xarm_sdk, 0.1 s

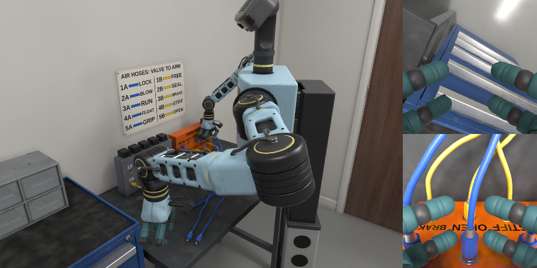R 308 -531 919, 3 -1 -100, 49 87 0, 23, tips 19 -20 109, 19 20 109, -19 20 109, -19 -20 109. L 295 370 1030, 0 0 -100, -1 100 0, 33, tips 19 25 110, 19 -25 110, -19 -25 110, -19 25 109. Base. Camera 84 919 1549, 17 -91 -37, -99 -17 -2
right.set_servo_cartesian([307.6, -531.3, 919.1, 179.9, 1.9, 150.9])
right.set_gripper_position(175)
right.move_thumb(18.5, -19.7, 109.2)
right.move_index(18.6, 19.5, 108.8)
right.move_middle(-18.6, 19.7, 108.8)
right.move_ring(-18.6, -19.7, 109.1)
left.set_servo_cartesian([294.5, 370.4, 1030.4, -179.8, -0.1, -179.6])
left.set_gripper_position(255)
left.move_thumb(18.6, 24.8, 109.7)
left.move_index(18.6, -24.9, 109.8)
left.move_middle(-18.6, -25.0, 109.6)
left.move_ring(-18.6, 25.1, 109.4)
base.move(0.0, 0.0, 0.0)

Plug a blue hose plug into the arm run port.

right.set_servo_cartesian([298.5, -526.7, 918.6, 180.0, 0.0, 150.4])
right.set_gripper_position(178)
right.move_thumb(18.5, -20.1, 109.3)
right.move_index(18.6, 19.6, 108.7)
right.move_middle(-18.6, 19.2, 109.0)
right.move_ring(-18.6, -19.4, 109.0)
left.set_servo_cartesian([294.5, 370.3, 1030.4, -179.7, -0.1, -179.6])
left.move_thumb(18.6, 25.0, 110.1)
left.move_index(18.6, -24.5, 110.1)
left.move_middle(-18.6, -25.4, 109.7)
left.move_ring(-18.6, 24.9, 109.5)
